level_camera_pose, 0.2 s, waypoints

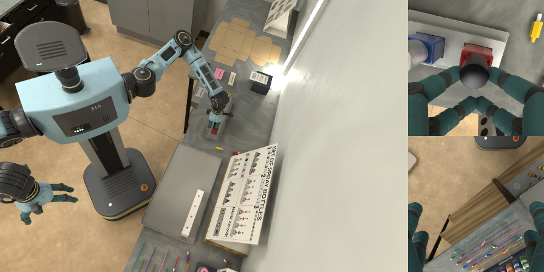R -371 799 189, 0 100 0, 85 0 52, 112, tips 19 -66 131, 19 66 131, -19 66 131, -19 -66 131. L 190 1099 720, 1 100 4, -13 4 -99, 22, tips 18 17 130, 19 -21 131, -19 -5 127, -19 6 127. Base. Camera 1198, 11 86 50, 99 -13 0
R407700297500600500585500552112t500500500i500500500m500500500r500500500 L548775430501600504487504401022t500500500i500500500m500500500r500500500 B500500500

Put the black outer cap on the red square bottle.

L547776430501600504487504401007t500481493i500533484m500515491r500485491
